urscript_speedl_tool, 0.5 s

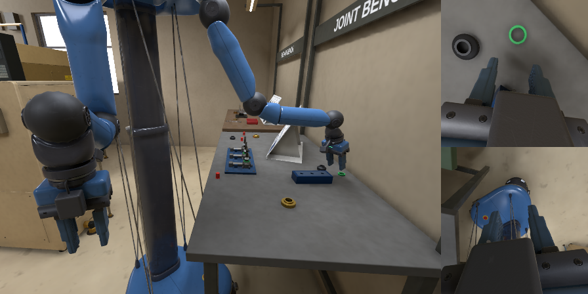R -239 276 299, 0 100 0, -93 0 -36, 38. L 522 361 843, 31 94 14, 44 -1 -90, 46. Base. Camera 424, 0 31 95, 100 0 0

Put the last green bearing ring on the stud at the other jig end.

speedl(in_tool([0.000, 0.000, 0.000, 0.00, 0.00, 0.00]), a=5) # right
rq_move(152) # right
speedl(in_tool([0.073, -0.002, 0.040, 0.06, 0.06, -0.10]), a=5) # left
rq_move(131) # left
set_base([0.000, 0.000, 0.000])
